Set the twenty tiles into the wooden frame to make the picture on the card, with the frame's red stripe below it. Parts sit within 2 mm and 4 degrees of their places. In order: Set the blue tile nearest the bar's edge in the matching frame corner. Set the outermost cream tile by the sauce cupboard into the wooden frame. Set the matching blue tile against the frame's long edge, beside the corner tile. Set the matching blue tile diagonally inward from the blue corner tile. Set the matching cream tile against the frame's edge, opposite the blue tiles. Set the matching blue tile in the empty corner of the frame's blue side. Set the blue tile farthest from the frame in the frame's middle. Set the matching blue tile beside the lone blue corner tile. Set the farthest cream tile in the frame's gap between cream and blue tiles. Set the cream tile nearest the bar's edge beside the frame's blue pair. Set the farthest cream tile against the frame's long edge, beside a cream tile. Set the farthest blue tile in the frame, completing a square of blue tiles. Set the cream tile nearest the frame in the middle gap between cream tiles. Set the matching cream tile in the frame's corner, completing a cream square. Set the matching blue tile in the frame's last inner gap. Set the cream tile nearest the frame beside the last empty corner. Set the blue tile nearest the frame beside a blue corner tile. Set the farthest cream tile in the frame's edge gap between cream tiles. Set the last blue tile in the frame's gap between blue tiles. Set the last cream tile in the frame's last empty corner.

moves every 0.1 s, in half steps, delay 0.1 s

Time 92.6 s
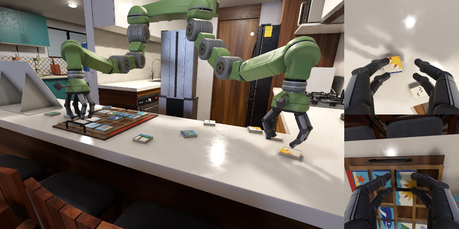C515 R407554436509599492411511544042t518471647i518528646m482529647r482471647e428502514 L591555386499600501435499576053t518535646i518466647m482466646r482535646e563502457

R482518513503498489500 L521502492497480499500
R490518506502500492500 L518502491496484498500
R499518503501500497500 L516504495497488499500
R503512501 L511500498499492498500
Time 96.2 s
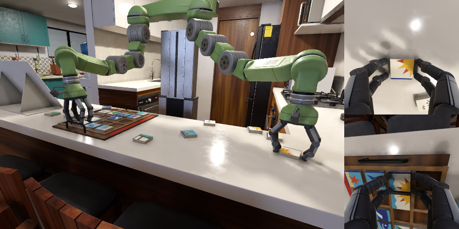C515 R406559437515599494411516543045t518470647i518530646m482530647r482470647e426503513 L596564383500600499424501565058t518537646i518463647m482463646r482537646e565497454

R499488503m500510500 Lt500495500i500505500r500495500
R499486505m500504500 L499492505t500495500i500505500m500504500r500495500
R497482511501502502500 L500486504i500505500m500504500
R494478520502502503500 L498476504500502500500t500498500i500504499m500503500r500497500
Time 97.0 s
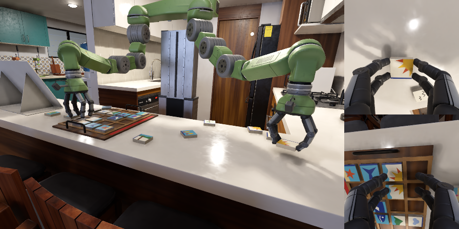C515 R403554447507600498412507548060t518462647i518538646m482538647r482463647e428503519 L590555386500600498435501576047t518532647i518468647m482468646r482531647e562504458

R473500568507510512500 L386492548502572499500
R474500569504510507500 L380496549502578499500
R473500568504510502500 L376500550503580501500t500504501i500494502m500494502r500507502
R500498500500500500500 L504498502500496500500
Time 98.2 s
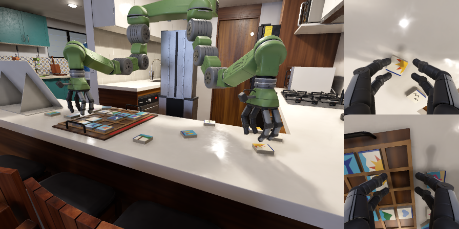C515 R399554457501600500415501553060t518462647i518538646m482538647r482463647e430505526 L573554392500600498467502594052t518535646i518466646m482466646r482534647e553514464

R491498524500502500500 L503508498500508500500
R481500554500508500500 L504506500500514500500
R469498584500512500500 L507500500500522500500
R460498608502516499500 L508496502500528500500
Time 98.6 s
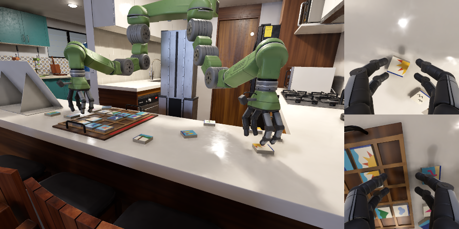C515 R395554466501600500418501557060t518462647i518538646m482538647r482463647e431507534 L574556391500600498477502597059t518538646i518463646m482463646r482538647e553513464

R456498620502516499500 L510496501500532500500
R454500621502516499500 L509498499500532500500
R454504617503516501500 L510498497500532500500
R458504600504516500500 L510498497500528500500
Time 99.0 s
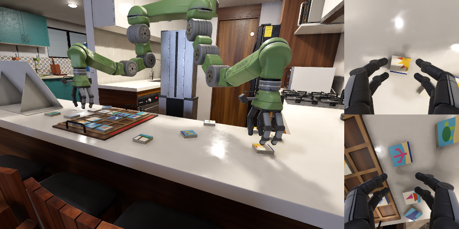C515 R386553490501600499425501566060t518462647i518538646m482538647r482463647e433509549 L576555391499600499499501600059t518538646i518463646m482463646r482538647e554512463

R467502581504512500500 L508500498500522500500
R479498555502508499500 L503500498500514500500
R491498527 L501500502
R497500511
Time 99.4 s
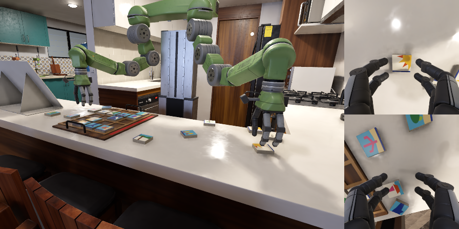C515 R382553501502600500429501570060t518462647i518538646m482538647r482463647e435508554 L577556389499600499511501599059t518538646i518463646m482463646r482538647e555511462

hold
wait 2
L499508503
L499518503
L498526504
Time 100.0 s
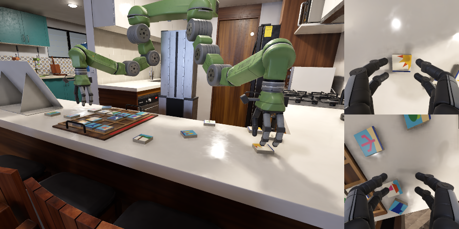C515 R382554502502600501429501570060t518462647i518538646m482538647r482463647e435508554 L577557390499600499510501599059t518538646i518462646m482463646r482538647e555511462

L499526503
L499522503
L499516503
hold
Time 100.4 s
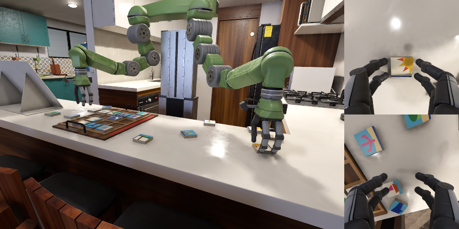C515 R382554502502600501429501570060t518462647i518538646m482538647r482463647e435508554 L577563389499600499510501599059t518538646i518462646m482463646r482538647e555512463

hold
hold
L499498503t500495500i500505500m500505500r500495500
L499500503
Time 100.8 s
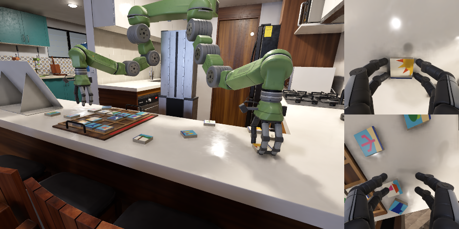C515 R382554502502600501429501570060t518462647i518538646m482538647r482463647e435508554 L577563390499600499510501599058t518537646i518463646m482463646r482537647e555513463

Li500505500r500495500
L501498502t500496500i500505500m500505500r500495500
Lt500500501i500501500m500501500r500499500
L499496503t500496500i500506499m500506499r500493499
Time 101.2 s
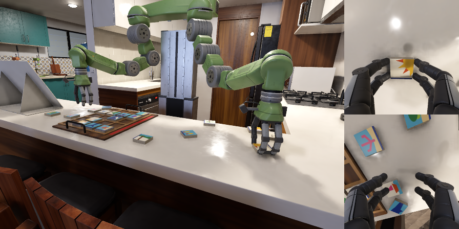C515 R382554502502600501429501570060t518462647i518538646m482538647r482463647e435508554 L577563389499600499510501599050t518533647i518467647m482467646r482533647e555512463

L500488504t500491498i500513497m500513497r500487497
L497476507500502500500t500488497i500518496m500517496r500482496
L485460509500508500500i500517496
L464450515500518500500
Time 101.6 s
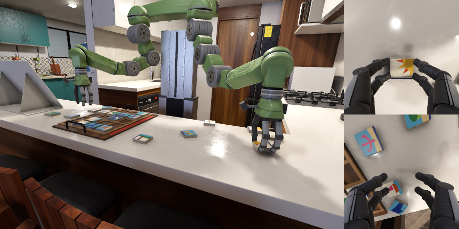C515 R382554501502600501429501570060t518462647i518538646m482538647r482463647e435508554 L577560390499600499513501599047t518532646i518469646m482469646r482531646e554512463

L431460525500536500500
L399480538502554499500
L381498546502566499500
L374502551500570500500
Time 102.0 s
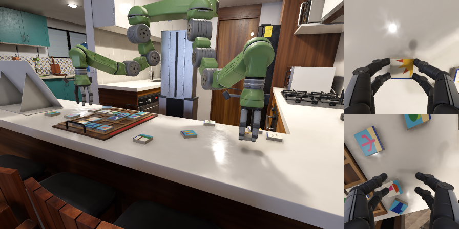C515 R382554502502600501429501570060t518462647i518538646m482538647r482463647e435508554 L559555396500600499545501589047t518532646i518469646m482468646r482531646e546518469

L373502553503572501500
L375498552503572501500
L372496552503572501500
L373498553501572502500
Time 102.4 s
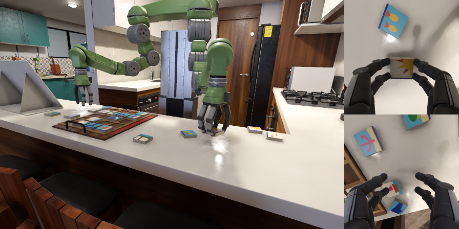C515 R382554502502600501429501570060t518462647i518538646m482538647r482463647e435508554 L533555406500600500582501557047t518532646i518469646m482468646r482531646e535520479

L375498552501572502500
L377498551503572501500
L377498551503572501500
L374500551501570502500
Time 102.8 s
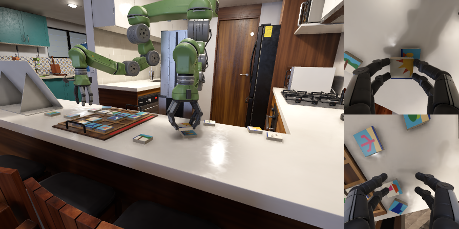C515 R382554502502600501429501570060t518462647i518538646m482538647r482463647e435508554 L507555416500600501600500509047t518532646i518469646m482468646r482531646e526520486

L376500550501570502500
L378500550501570502500
L379500552501572502500
L379498555501572502500
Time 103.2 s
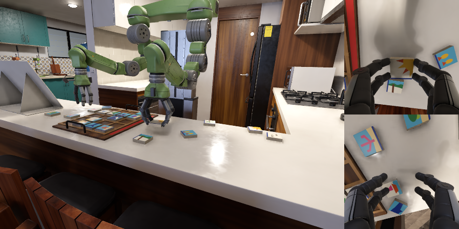C515 R382554502502600501429501570060t518462647i518538646m482538647r482463647e435508554 L481555426500600501592500460047t518532646i518469646m482468646r482531646e517519490

R501498502 L377496551501570502500
L376498550501570502500
L376498547499570503500
L378498546499570503500
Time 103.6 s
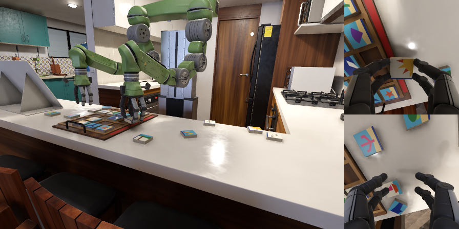C515 R381554502502600501429501570060t518462647i518538646m482538647r482463647e435508554 L455555437501600501561500420047t518532646i518469646m482468646r482531646e506516490

L380496545499570503500
L377498544499570503500
L378498546497570507500
L379496547495570508500
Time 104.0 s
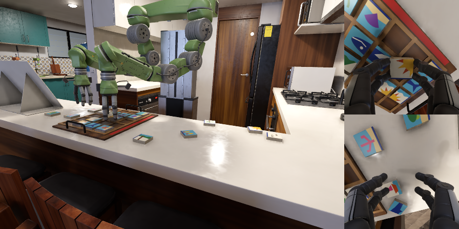C515 R381554502502600501429501570060t518462647i518538646m482538647r482463647e435508554 L429555446501600500515500401047t518532646i518469646m482468646r482531646e491511490

L382496548494570509500
L384494547494566509500
L403496540494556509500
L425496531494544509500
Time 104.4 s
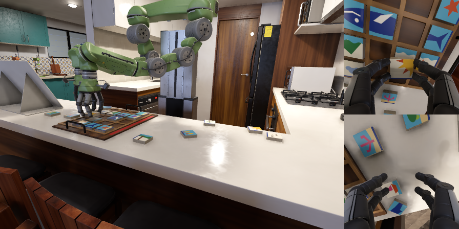C515 R381554502502600501429501570060t518462647i518538646m482538647r482463647e435508554 L406555456497600497469496405047t518532646i518469646m482468646r482531646e477503492

L459498520497526507500
L484496508499512505500
L500498500
hold
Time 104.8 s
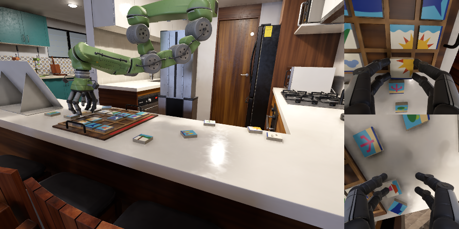C515 R381554502502600501429501570060t518462647i518538646m482538647r482463647e435508554 L399555458494600497457494410047t518532646i518469646m482468646r482531646e474501493

hold
hold
Le497460499
Le497460499
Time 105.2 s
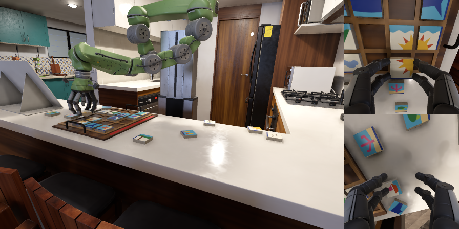C515 R381554502502600501429501570060t518462647i518538646m482538647r482463647e435508554 L400555458493600496457494410047t518532646i518469646m482468646r482531646e475501493

L504498500
L508498498
hold
hold
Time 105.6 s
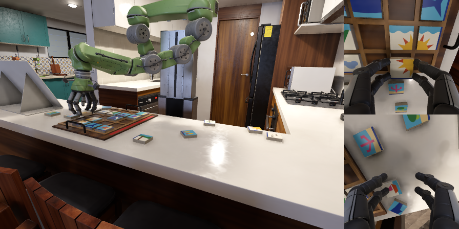C515 R381554502502600501429501570060t518462647i518538646m482538647r482463647e435508554 L400555458493600496457494410047t518532646i518469646m482468646r482531646e475501493

Le497460499
Le497460499
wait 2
L501506502500498500500
L501514502
L501518502
